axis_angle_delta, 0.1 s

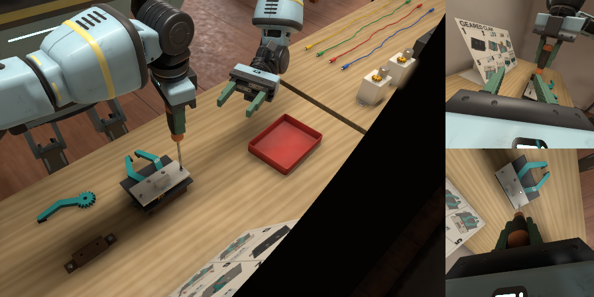R 374 123 206, 0 0 -100, -99 15 0, 29. L 395 261 197, 42 -91 0, -91 -42 -1, 60. Base. Camera 838 -115 688, -53 42 -74, 60 80 2

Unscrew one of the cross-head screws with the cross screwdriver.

right position: 0.1 -0.1 0.3; rotation: -0.74 -0.60 -0.30 0.3; gripper: 0.0
left position: 0.0 0.0 0.0
